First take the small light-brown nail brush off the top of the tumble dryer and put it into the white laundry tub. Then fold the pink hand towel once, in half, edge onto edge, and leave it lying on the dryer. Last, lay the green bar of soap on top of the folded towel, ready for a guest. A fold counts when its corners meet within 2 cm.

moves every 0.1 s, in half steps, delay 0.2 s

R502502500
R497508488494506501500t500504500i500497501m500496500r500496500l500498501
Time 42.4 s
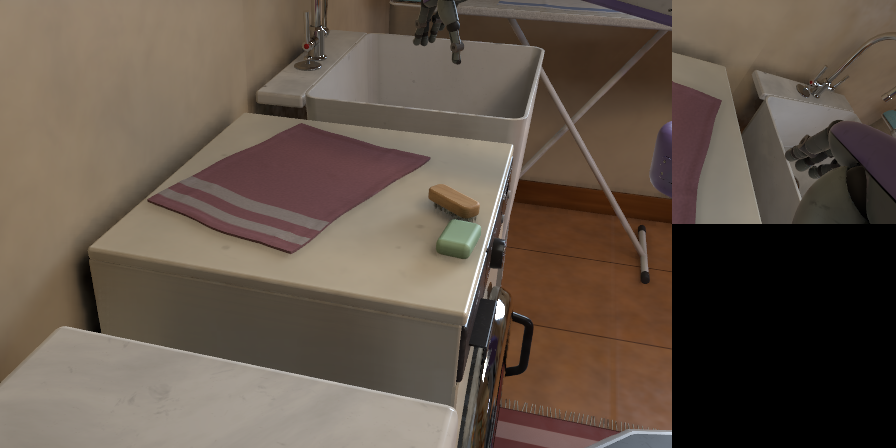C529 R544598588501600500454500589093t515490622i521603619m504605623r487605619l472601598e582553555

R494520471488518503500t500507500i500494502m500493500r500493500l500495503
R487534448480532502500t500510500i500491503m500490500r500490500l500493504
R484546428474544502500t500510500i500490503m500489500r500490500l500493503
R484552416472552502500t500506500i500499500m500499500r500495500
R488554408473558500500t500511500i500495501m500497500r500495500l501496502
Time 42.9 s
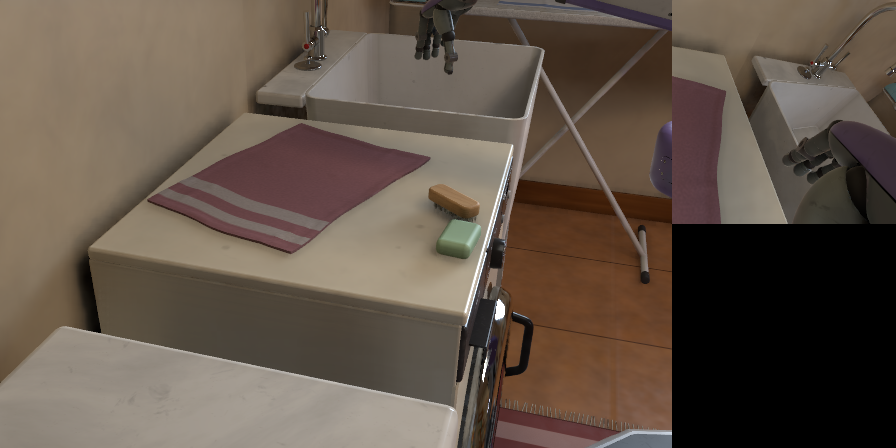C529 R541603581498600490468509594082t515499622i521596621m504596623r488596620l472595602e579555552

R494554405477564497500t500499500i500498500r500500499l500503499
R500554404480568494500t500501500i500495501m500495500r500497500l500501500
R506552403488570490500t500499500i500496501m500499500l500498501
R512550403493572487500t501515499i500490501m500496500r500497500l500495502
R517544410501570485500t500499500i500499500m500498500l500499500
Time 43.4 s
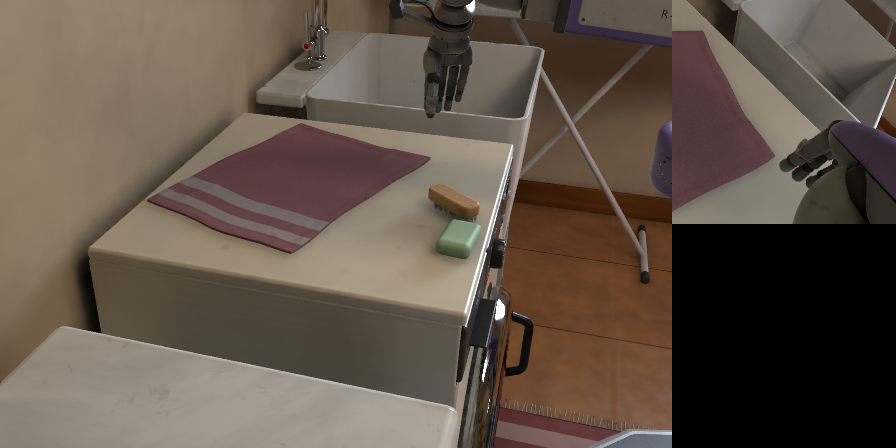C529 R539616557489596475520527594070t515505622i521590623m504591623r488591619l472593603e568562538

R523538417507564486500t500500499i500501500m500499500l500499500
R524530429509556486500t500495500i500504500m500499500
R524524442512548487500t500498500
R519518457512536489500
R518512468510526492500
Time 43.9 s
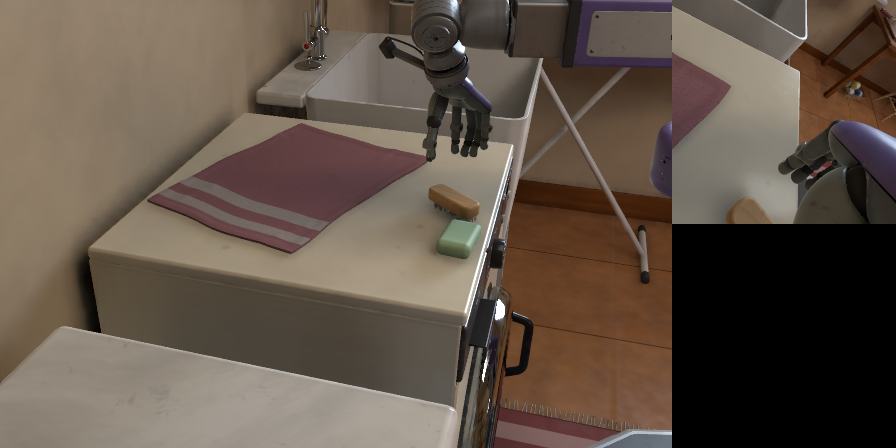C529 R543625537488598486569518570065t515508622i521587623m504588623r488588619l472590604e559571521

R512506481505516495500
R507504492
hold
hold
R502502502500500500500
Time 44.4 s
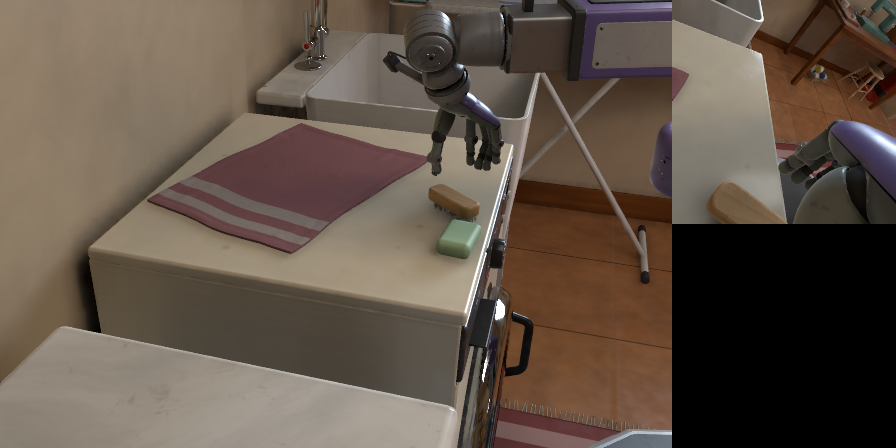C529 R546627531491599494581511558066t515507622i521588623m504588623r488588619l472590604e556575514

hold
R500506500
R498528500503500495500
R498550498505498493500
R498562498506498490500
R500562500506498490500
R500552500507498492500
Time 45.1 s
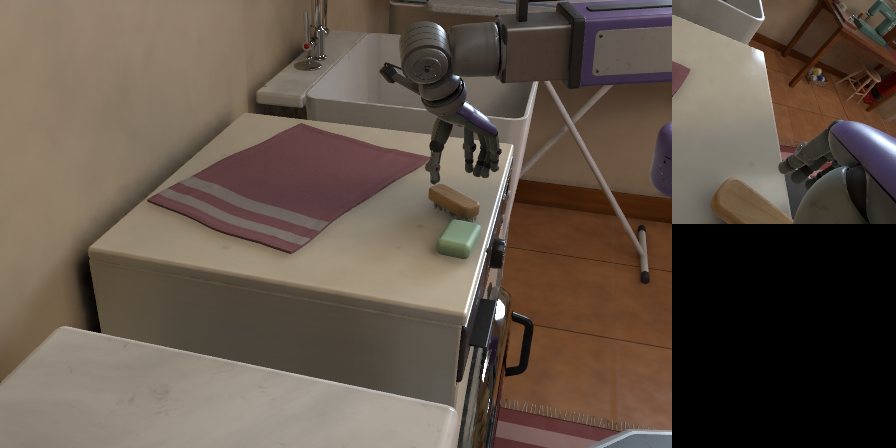C529 R546632531494600496581508559066t515507622i521588623m504588623r488588619l472590604e554579514

R502540500505498495500
R502522500
hold
hold
Rt500502500i500499500m500498500r500497500l500505499
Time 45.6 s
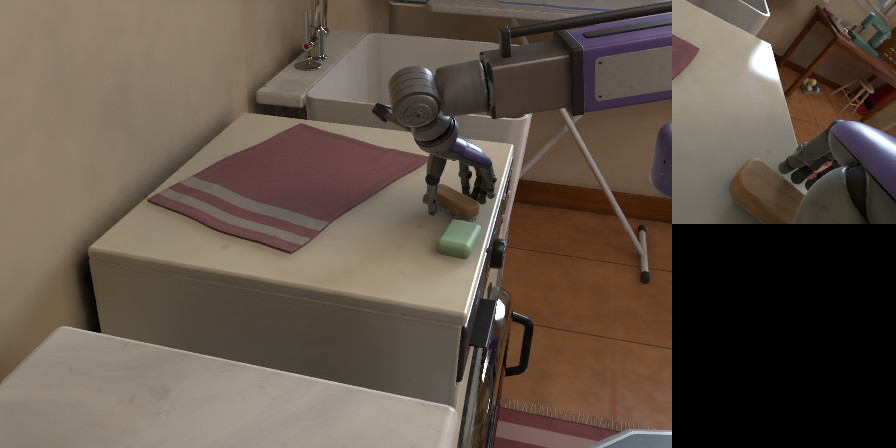C529 R546644531500600500580500560066t515507622i521588623m504588623r488588619l472590604e551590511

Rt500506500i500496500m500494500r500494500l500502500
Rt500509500i500493500m500491500r500491500l500498501
Rt500510500i500490500m500490500r500490500l501493503
Rt500508500i500489500m500490500r500489500l501491503
Ri500489500m500489500r500489500l500490503
Rt500504500i500490500m500489500r500489500l500490502
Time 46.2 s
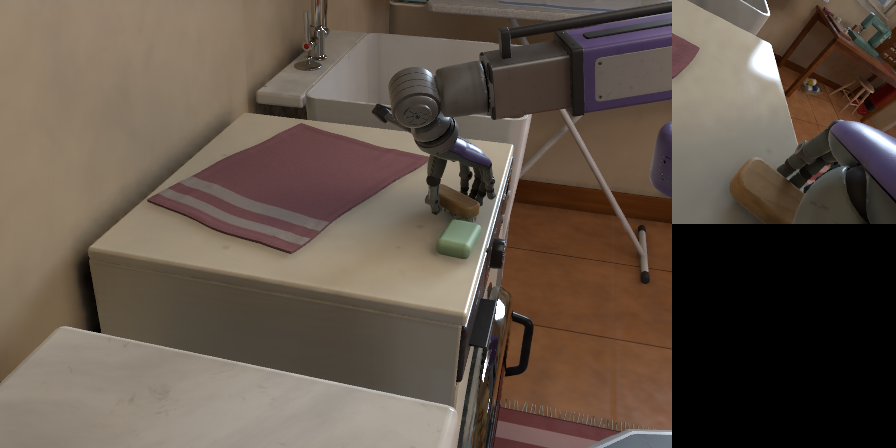C529 R546644531500600500580500560049t515515622i521580623m504579623r488579619l472589604e551590511

Rt500504500m500494500r500495500l500490502
Rt500493500i500493500m500499500r500495500l500489501
Rt500501499i500496499m500498499r500499500l500489500
Rt501511497i499493498m500496498r500498499l500491500
Rt502522494i499492498m500494498r500497499
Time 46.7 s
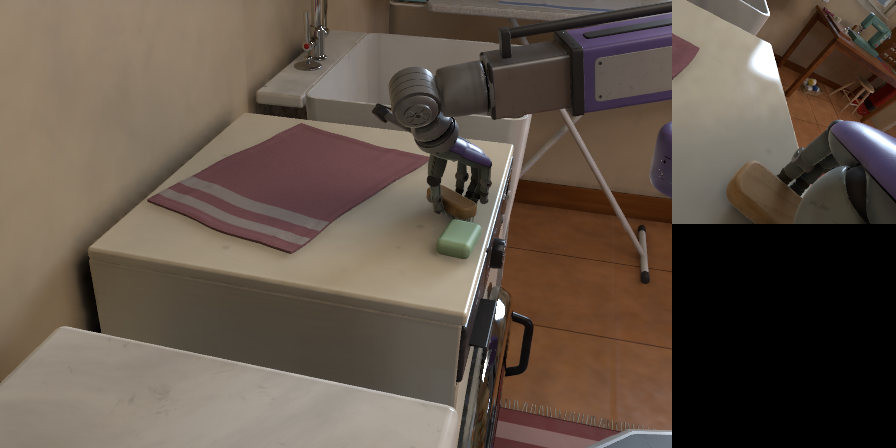C529 R546644531500600500580500560034t515519623i521568623m504568623r488566620l472572608e551590511

Rr500498499
Rt501521494i500487497m500492498l500498500
R502496502t500520495l500497500
R502480502497500503500i500486497
R502462502495500505500
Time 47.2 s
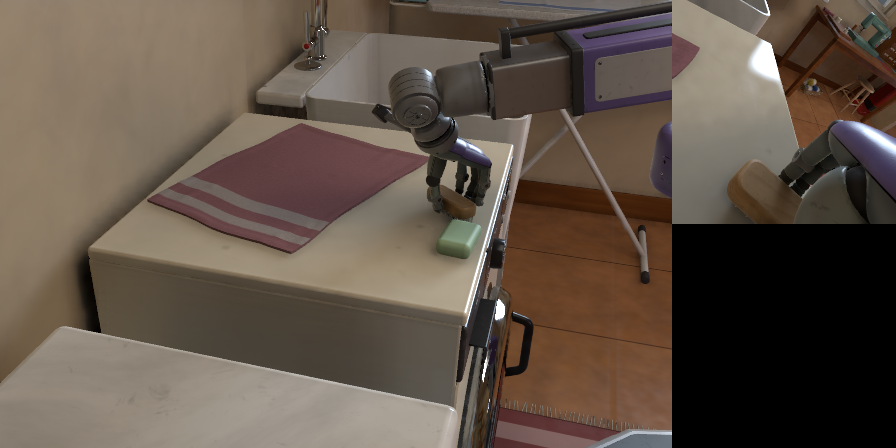C529 R546644531500600500580500560031t516521621i521567623m504566623r487565619l472563608e551590511

R502448502493500508500
R502442502494500510500
R502444502494500510500
R505454503495500507500
R502472502497500505500
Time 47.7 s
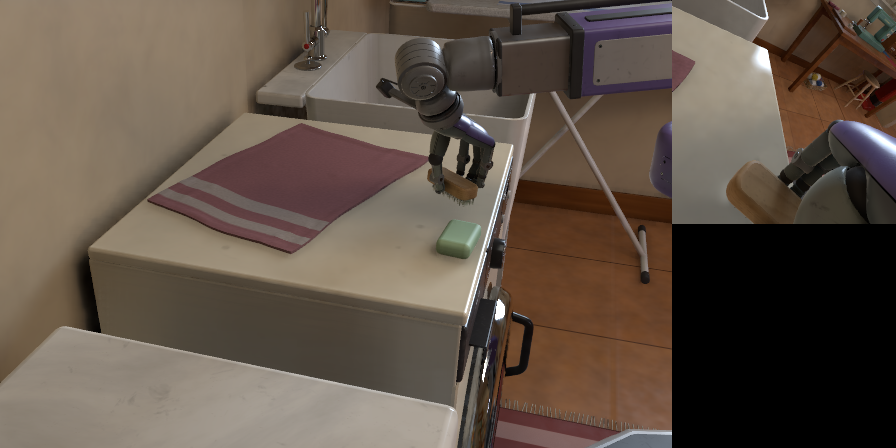C529 R546634531495600496580506560030t516520622i521566623m504565623r487565619l472561608e554581513

hold
hold
hold
R502502502t499520495r500499500
hold
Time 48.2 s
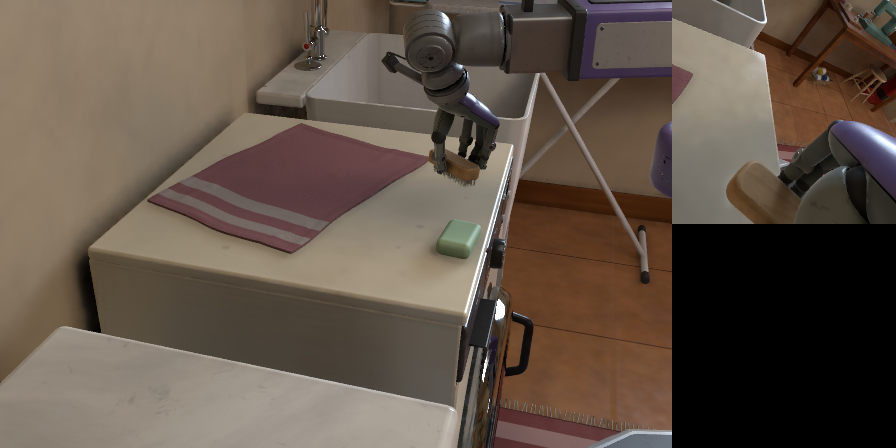C529 R546627531491599494579511560030t516520622i521566623m504565623r487565619l472561608e556575514

hold
R504502501
hold
R502502502
hold
